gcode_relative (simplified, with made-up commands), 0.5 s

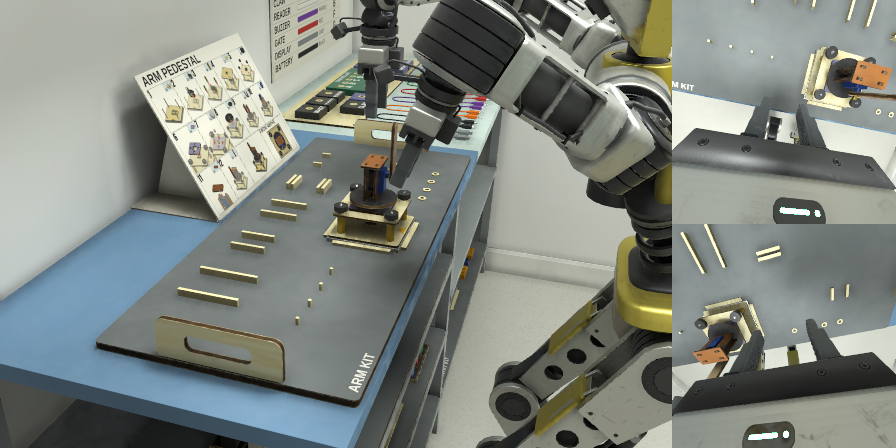R 478 -142 195, 0 0 -100, 4 -100 0, 60. L 347 144 186, 34 2 -94, 4 -100 -1, 37. Base. Camera 97 1110 588, 31 -84 -44, -94 -35 1

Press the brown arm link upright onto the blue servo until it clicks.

M2
